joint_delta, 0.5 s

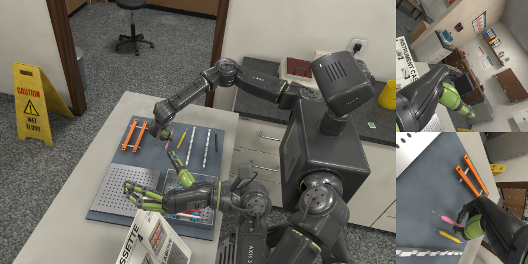R joints 93 22 -107 75 73 -89 54, 544 -193 931, -45 -36 -82, 89 -22 -39, 0, tips 20 25 125, 21 43 117, 6 35 72, -9 33 68, -19 34 62. L joints 45 50 5 137 36 -87 127, 470 303 1334, 83 -56 3, -56 -82 10, 96, tips 15 12 123, 21 -106 124, 4 -106 125, -13 -107 122, -28 -104 102. Torso joints 442. Base. Camera 355 696 1839, 5 -72 -69, -98 -15 9

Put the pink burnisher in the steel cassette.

R550528502660460524492501t501505499i499498499m500500501r500501499l501500500 L501500500500501500500500 B500500500
